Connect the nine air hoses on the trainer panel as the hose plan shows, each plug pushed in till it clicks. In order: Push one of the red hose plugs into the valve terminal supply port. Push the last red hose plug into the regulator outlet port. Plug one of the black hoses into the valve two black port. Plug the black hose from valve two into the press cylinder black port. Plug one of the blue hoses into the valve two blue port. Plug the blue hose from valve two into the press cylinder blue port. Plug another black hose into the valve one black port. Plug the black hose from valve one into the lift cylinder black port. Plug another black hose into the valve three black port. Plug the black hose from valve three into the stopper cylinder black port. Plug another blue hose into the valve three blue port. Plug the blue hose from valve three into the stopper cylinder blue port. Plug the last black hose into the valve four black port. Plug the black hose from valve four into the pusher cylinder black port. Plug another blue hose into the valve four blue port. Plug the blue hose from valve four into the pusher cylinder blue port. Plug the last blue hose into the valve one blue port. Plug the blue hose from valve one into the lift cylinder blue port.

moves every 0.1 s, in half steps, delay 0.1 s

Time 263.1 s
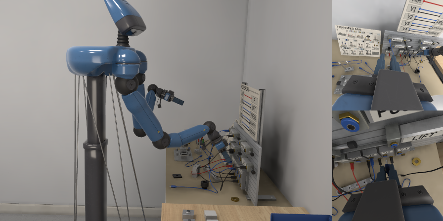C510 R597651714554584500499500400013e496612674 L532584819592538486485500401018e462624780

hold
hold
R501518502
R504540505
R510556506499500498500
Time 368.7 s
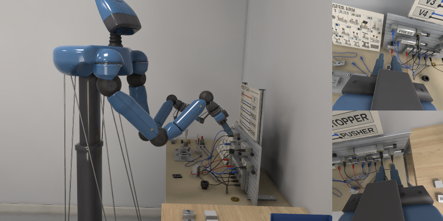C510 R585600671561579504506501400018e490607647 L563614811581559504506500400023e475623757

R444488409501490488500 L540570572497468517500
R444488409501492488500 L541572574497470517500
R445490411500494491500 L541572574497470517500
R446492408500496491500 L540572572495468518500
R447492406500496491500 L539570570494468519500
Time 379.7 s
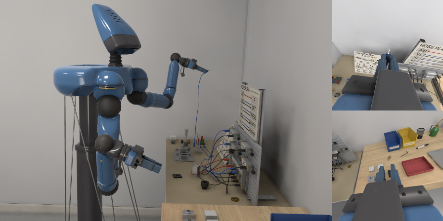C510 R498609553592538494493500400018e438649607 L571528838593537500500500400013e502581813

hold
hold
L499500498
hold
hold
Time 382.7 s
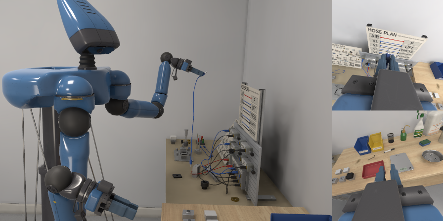C510 R482609463593537494493500400018e422649518 L556528748593537500500500400013e487581724

hold
hold
hold
hold
hold
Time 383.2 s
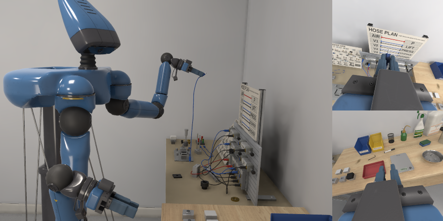C510 R482609464593537494493500400018e422649518 L556528749593537500500500400013e487581724

hold
hold
hold
hold
hold
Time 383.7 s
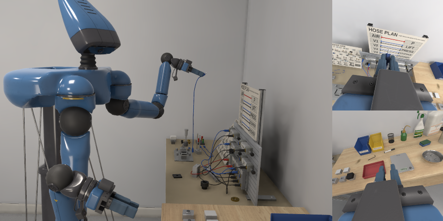C510 R482609465593537494493500400018e422649518 L556529749593537500500500400013e487581724

hold
hold
L496500506
L493500512
L490498516
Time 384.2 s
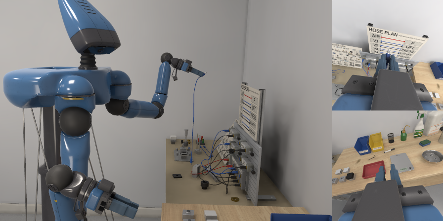C510 R482609464593537494493500400018e422649518 L555528750593537500500500400013e486581724

L488502517
L490520512499500494500
L493542504500500487500
L497564490500500482500
L499582480500500478500
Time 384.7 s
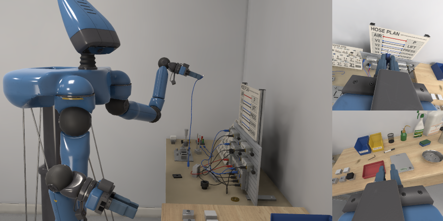C510 R482609464593537494493500400018e422649518 L553535752595531500500500400013e483587724

L495586476499500480500
L489584477499502485500
L480574483500502491500
L477562489
L478542482
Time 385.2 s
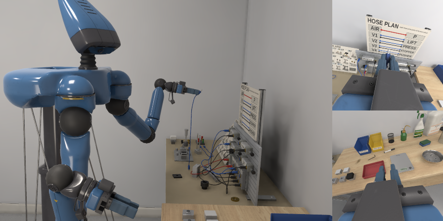C510 R482609464593537494493500400018e422649518 L550557747599517500500500400013e475615712

L481524467
L483512452
L485504443
L484498436
L483498433
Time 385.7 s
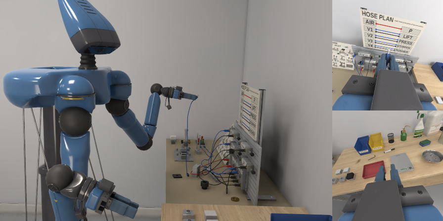C510 R482609464593537494493500400018e422649518 L545562733598517500500500400013e472625705

L484500432
L489500432
L495502436
L501510437500504500500
L505538442500510500500
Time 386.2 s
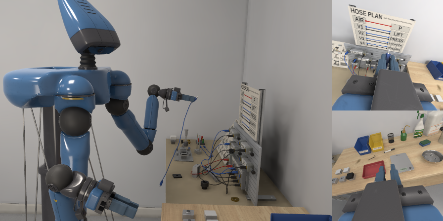C510 R482609464593537494493500400018e422649518 L542563717598517500500500400013e473629699

L509564445500514500500
L510580444500514504500
L516586446499512512500
L533586464499506521500
L553582485498500532500
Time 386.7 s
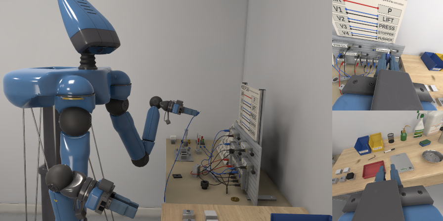C510 R482609464593537494493500400018e422649518 L547585701596526489489499401013e469642680

L563580502498496537500
L569578513499496538500
L569576518496496538500
L570574519496494538500
L569576518496494538500
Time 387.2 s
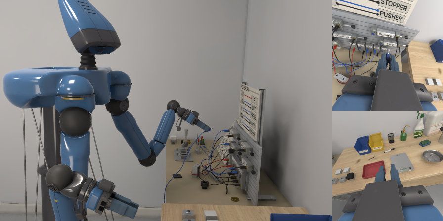C510 R482609464593537494493500400018e422649518 L566607704581557491494492400013e481637679

L566576517496496538500
L566576517497498535500
L567580514498498532500
L563586509498498523500
L558590505499498516500
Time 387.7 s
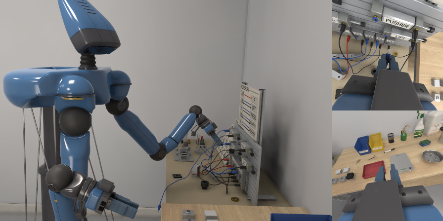C510 R482609464593537494493500400018e422649518 L583627707561578489498488401013e492630679

L552592501499498512500
L547588497501500506500
L538570497501500502500
L526550498501500502500
L514526502
